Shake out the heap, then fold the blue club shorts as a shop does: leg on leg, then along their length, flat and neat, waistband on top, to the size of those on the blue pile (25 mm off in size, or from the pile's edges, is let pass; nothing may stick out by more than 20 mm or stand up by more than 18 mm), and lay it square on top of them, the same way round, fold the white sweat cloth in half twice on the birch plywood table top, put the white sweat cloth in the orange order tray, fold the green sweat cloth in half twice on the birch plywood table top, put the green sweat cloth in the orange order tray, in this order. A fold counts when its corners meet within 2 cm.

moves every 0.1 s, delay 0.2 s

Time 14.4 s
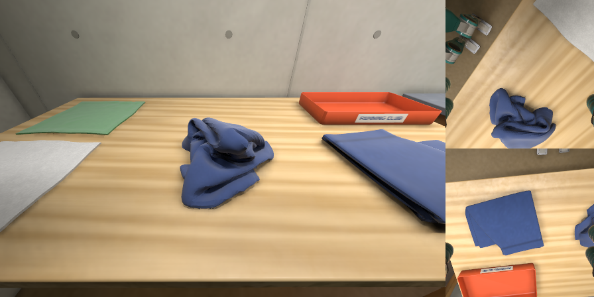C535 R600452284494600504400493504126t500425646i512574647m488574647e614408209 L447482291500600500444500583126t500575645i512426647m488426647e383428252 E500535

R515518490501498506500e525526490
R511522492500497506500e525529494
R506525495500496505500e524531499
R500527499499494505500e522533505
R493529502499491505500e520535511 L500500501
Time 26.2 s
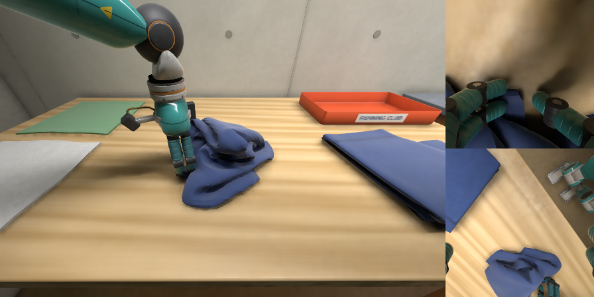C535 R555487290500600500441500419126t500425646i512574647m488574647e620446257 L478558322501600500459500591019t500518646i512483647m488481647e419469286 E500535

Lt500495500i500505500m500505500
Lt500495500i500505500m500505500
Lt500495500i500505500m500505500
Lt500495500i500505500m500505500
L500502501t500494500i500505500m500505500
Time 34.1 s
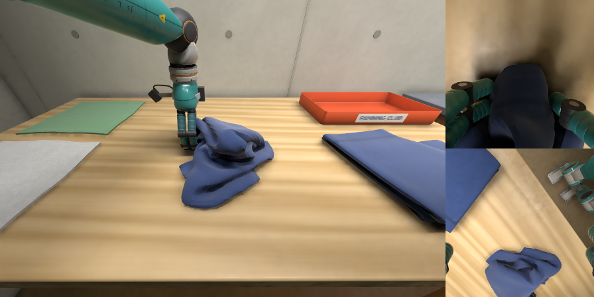C535 R555487290500600500441500419126t500425646i512574647m488574647e620446257 L480557347500600500497500600051t500536646i512469647m488467647e440476288 E500535

Lt500495500i500505500m500505500
Lt500495500i500505500m500505500
Lt500495500i500505500m500505500
Lt500495500i500505500m500506500
Lt500495500i500505500m500506500
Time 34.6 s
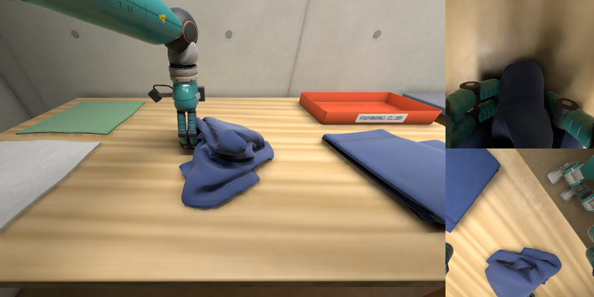C535 R555487290500600500441500419126t500425646i512574647m488574647e620446257 L480557347500600500497500600036t500528646i512477647m488474647e440476288 E500535

Lt500494500i500505500m500506500
Lt500494500i500505500m500506500
Lt500494500i500505500m500506500
Lt500494500i500505500m500506500
Lt500494500i500505500m500507500
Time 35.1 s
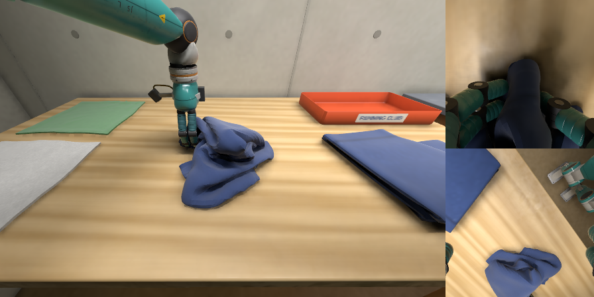C535 R555487290500600500441500419126t500425646i512574647m488574647e620446257 L480557347500600500497500600022t500521646i512483647m488480647e440476288 E500535

Lt500494500i500505500m500507499
Lt500494500i500506500m500507499
Lt500494500i500506500m500507499
Lt500493499i500506499m500507499
Lt500493499i500506499m500506499
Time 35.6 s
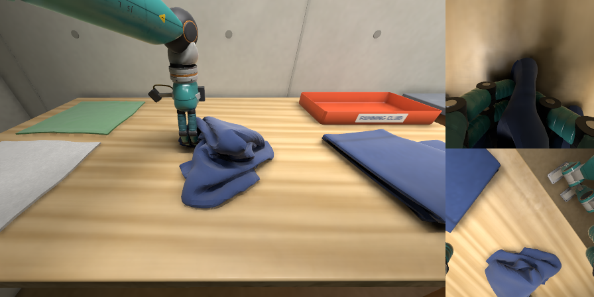C535 R555487290500600500441500419126t500425646i512574647m488574647e620446257 L480557347500600500497500600006t500513646i512490647m488489647e440476288 E500535

Lt500498499i500507499m500507499
Lt500498499m500507499
Li500508499m500508499
Lm500508499
Lt500487495i500510496m500509496
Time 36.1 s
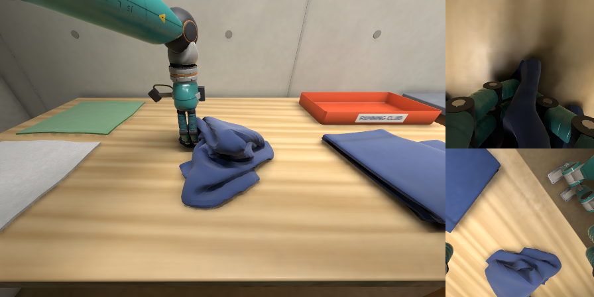C535 R555487290500600500441500419126t500425646i512574647m488574647e620446257 L480557347500600500497500600003t500514647i512494648m488493648e440476288 E500535

Lt500475487i500518490m500518490
Lt500465479i500526484m500526484
Lt500465478i500527484
Lt500466479
hold
L498496499
L496490498
L494482497
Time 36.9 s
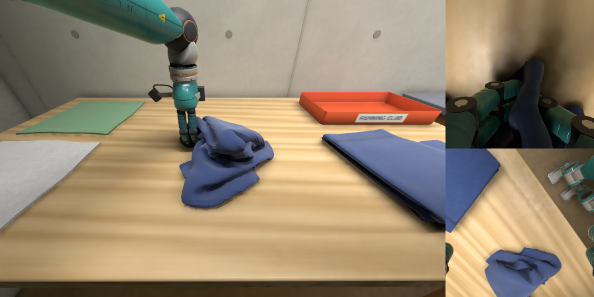C535 R555487290500600500441500419126t500425646i512574647m488574647e620446257 L479555347500600500497500600000t500512646i512495648m488496647e439476288 E500535

L492475496
L492471495
L492471494
L492471493
L493471493
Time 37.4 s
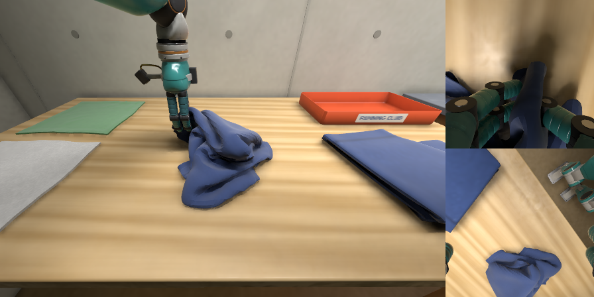C535 R555487290500600500441500419126t500425646i512574647m488574647e620446257 L476543344500600501497499600000t500511646i512495648m488496647e430467288 E500535

L494477494
L496484495
L498491497
hold
L501499500
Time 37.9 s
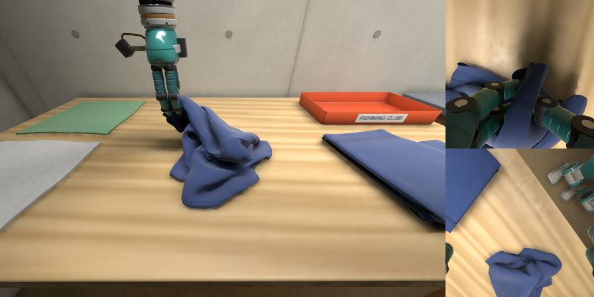C535 R555487290500600500441500419126t500425646i512574647m488574647e620446257 L473533341500600501497499600000t500511646i512495648m488496647e424460287 E500535

hold
hold
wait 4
L501491499502500500500
L503480499504501500500
L505468499507501500500
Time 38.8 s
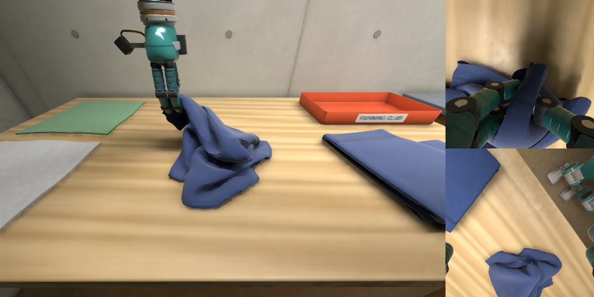C535 R555487290500600500441500419126t500425646i512574647m488574647e620446257 L473532341500600500497500600000t500511646i512495648m488496647e423459287 E500535

L507461498509500500500
L508455498510500500500
L508452498510500500500e494469492
L508451498510500499500e496469492
L509450498510500499500
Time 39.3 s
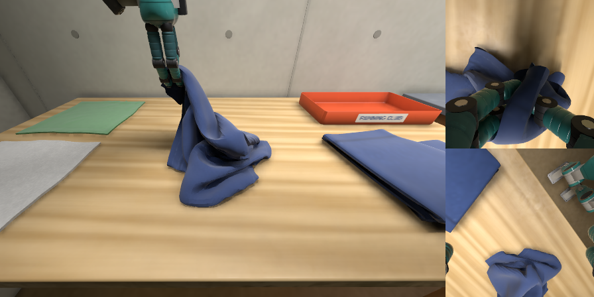C535 R555487290500600500441500419126t500425646i512574647m488574647e620446257 L477512341500599516498484599000t500512646i512495648m488496647e419445284 E500535

L508451498510500500500
L508451499510500500500
L508450499511500500500
L508451498511500499500
L507451499512501498500
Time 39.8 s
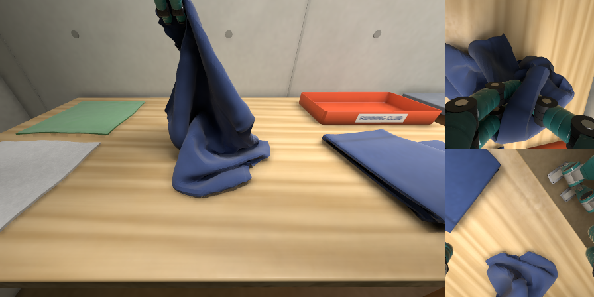C535 R555487290500600500441500419126t500425646i512574647m488574647e620446257 L481486340500594535498465594000t500511646i512495648m488496647e418431279 E500535

L506450499514501496500
L506450499515502495500
L506450499515502494500
L506451498515502494500e493482486
L505451498516501495500i500526485
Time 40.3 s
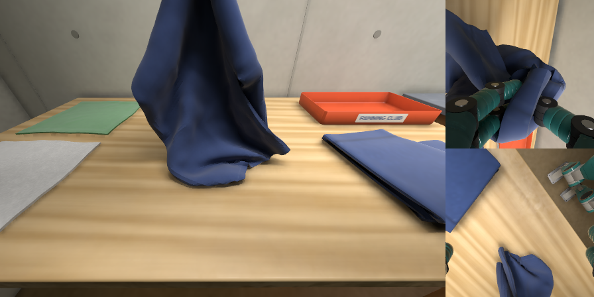C535 R554487290500600500441500419126t500425646i512574647m488574647e620446257 L485459340507582557497443582000t500512646i512495647m488496647e415421272 E500535

L505452498516501495500
L505452499515502494500
L505452499515502494500
L505451499515501494500
L506450498515501495500e500488490
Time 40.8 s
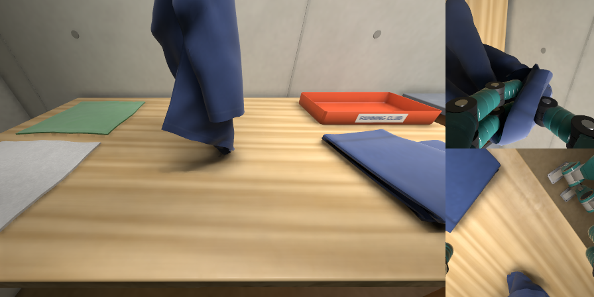C535 R554487290500600500441500419126t500425646i512574647m488574647e620446257 L488429340517559579492421561000t500512646i512495647m488496647e412414266 E500535

L506451499516502495500e499489490
L505451499516502494500e498491491
L504453500515501494500
L503456500514501495500
L504462499512501496500
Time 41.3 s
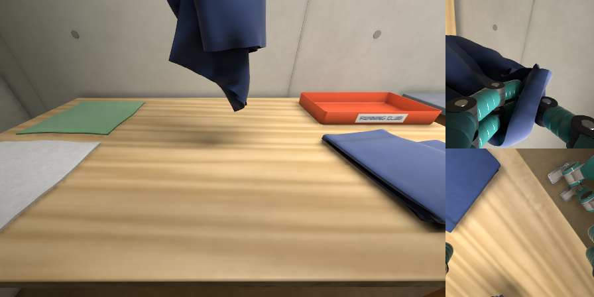C535 R554488290500600500441500419126t500425646i512574647m488574647e620447257 L491405340524536590485409540000t500512646i512496647m488496647e412409261 E500535

L502472499509501497500
L501481500507501498500
L500490500
L500496500
hold
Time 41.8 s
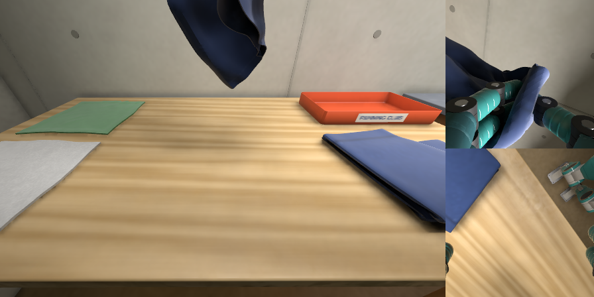C535 R554487290500600500441500419126t500425646i512574647m488574647e620446257 L492388340527518595481405524000t500512646i512496647m488496647e412407260 E500535

L500500500501500499500
L500500500
hold
hold
E500493
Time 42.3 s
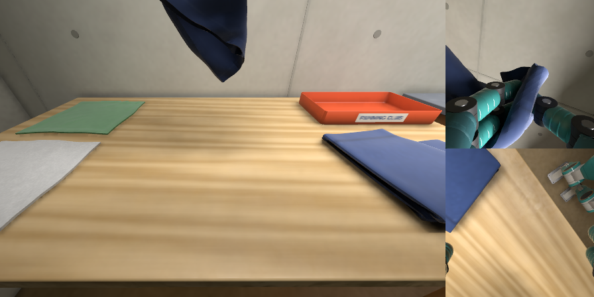C535 R554487290500600500441500419126t500425646i512574647m488574647e620446257 L492388340527517595480405523000t500512646i512496647m488496647e412407260 E500535

E500471
E500439
E500409
E500393
E500397
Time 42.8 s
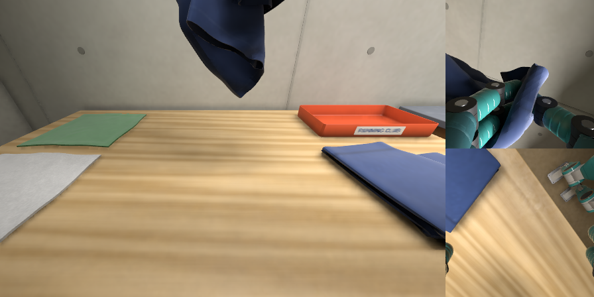C531 R554489289500600500441500419126t500425646i512574647m488574647e620448257 L492389339527517595480405523000t500512646i512496647m488496647e412409260 E500526

E500420
hold
hold
hold
hold
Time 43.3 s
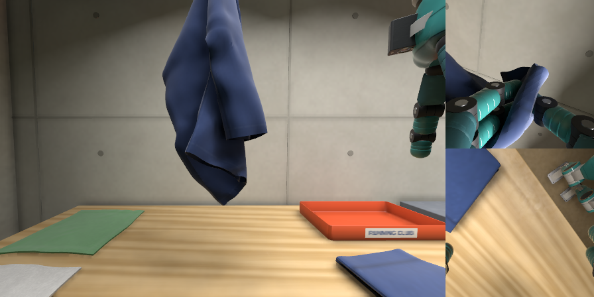C503 R554503290500600500442500419126t500425646i512574647m488574647e619462258 L492404340527517595480405523000t500512646i512496647m488496647e412423260 E500501

hold
hold
hold
hold
hold
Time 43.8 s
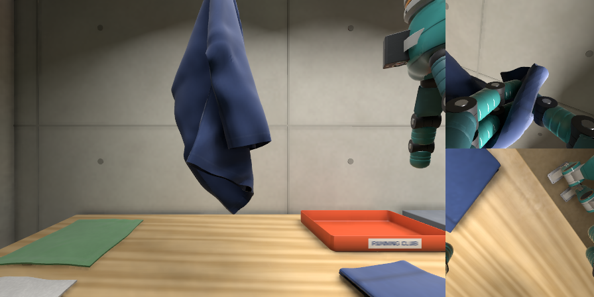C500 R555506290500600500442500419126t500425646i512574647m488574647e621465258 L493407340527517595480405523000t500512646i512496647m488496647e413427260 E500500

hold
hold
hold
hold
hold
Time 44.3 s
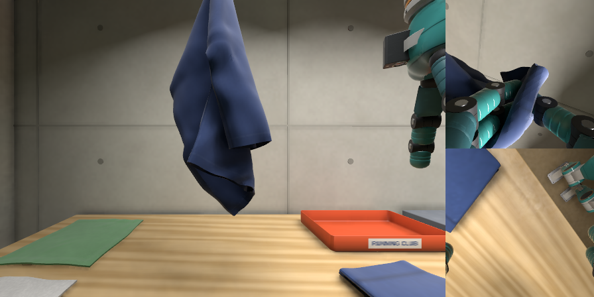C500 R555506290500600500442500419126t500425646i512574647m488574647e621465258 L493407340527517595480405523000t500512646i512496647m488496647e413427260 E500500

hold
hold
hold
hold
hold
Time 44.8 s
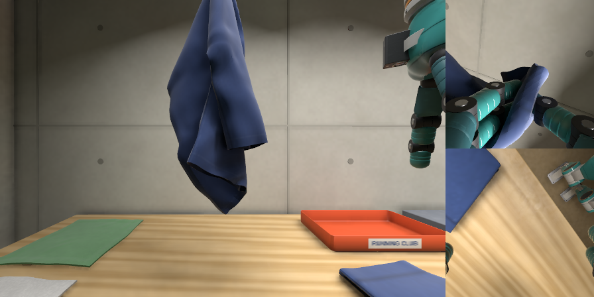C500 R555506290500600500442500419126t500425646i512574647m488574647e621465258 L493407340527517595480405523000t500512646i512496647m488496647e413427260 E500500

hold
hold
hold
hold
hold
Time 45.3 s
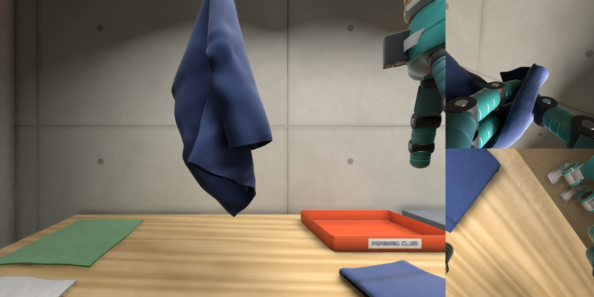C500 R555506290500600500442500419126t500425646i512574647m488574647e621465258 L493407340527517595480405523000t500512646i512496647m488496647e413427260 E500500

hold
hold
hold
hold
hold
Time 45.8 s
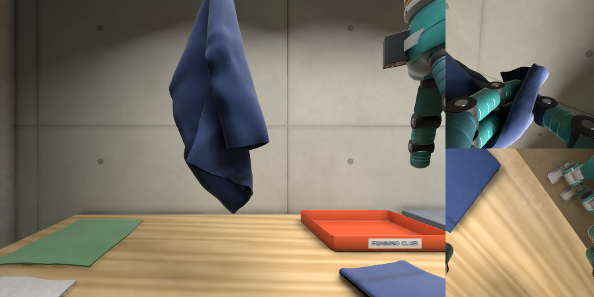C500 R555506290500600500442500419126t500425646i512574647m488574647e621465258 L493407340527517595480405523000t500512646i512496647m488496647e413427260 E500500

hold
hold
hold
hold
hold
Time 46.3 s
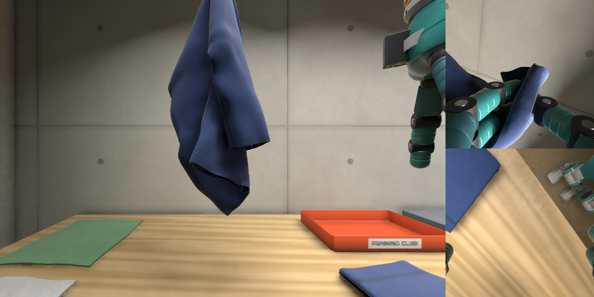C500 R555506290500600500442500419126t500425646i512574647m488574647e621465258 L493407340527517595480405523000t500512646i512496647m488496647e413427260 E500500

hold
hold
hold
hold
hold
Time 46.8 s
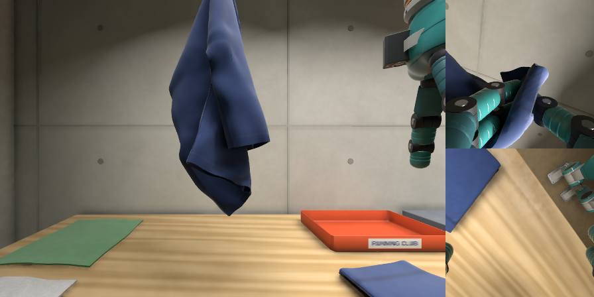C500 R555506290500600500442500419126t500425646i512574647m488574647e621465258 L493407340527517595480405523000t500512646i512496647m488496647e413427260 E500500

hold
hold
hold
hold
hold
